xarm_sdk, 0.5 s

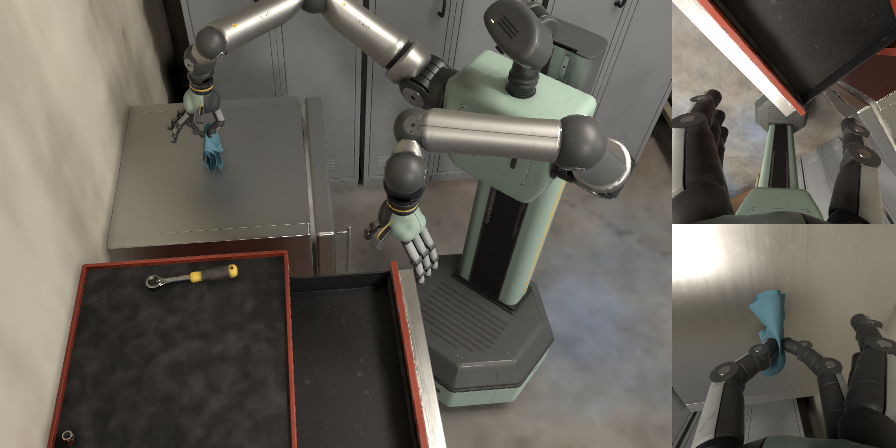R 452 -672 115, 9 -8 -99, 74 -67 12, 0, tips 0 -14 145, 23 78 145, 0 4 147, -23 87 141. L 525 16 244, 0 0 -100, 0 -100 0, 126, tips 0 76 145, 23 -74 147, 0 -74 147, -23 -74 147. Camera 1232 466 1339, -48 -42 -77, -65 76 -1
right.set_servo_cartesian([452.5, -671.7, 115.1, 173.1, -0.3, 47.9])
right.set_gripper_position(1)
right.move_thumb(0.0, -13.7, 144.7)
right.move_index(23.0, 77.6, 144.8)
right.move_middle(0.0, 4.2, 146.7)
right.move_ring(-23.0, 86.8, 141.4)
left.set_servo_cartesian([525.4, 16.2, 244.3, -179.8, 0.1, 0.1])
left.set_gripper_position(850)
left.move_thumb(0.0, 75.7, 144.9)
left.move_index(23.0, -74.1, 146.5)
left.move_middle(0.0, -74.1, 146.5)
left.move_ring(-23.0, -74.1, 146.5)

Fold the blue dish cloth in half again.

right.set_servo_cartesian([505.6, -716.6, 136.9, 175.4, -0.5, 48.0])
right.set_gripper_position(0)
right.move_thumb(0.0, 1.0, 138.5)
right.move_index(23.0, 78.0, 144.8)
right.move_middle(0.0, -17.5, 134.7)
right.move_ring(-23.0, 87.4, 141.0)
left.set_servo_cartesian([526.2, 16.5, 243.9, -179.9, 0.1, 0.0])
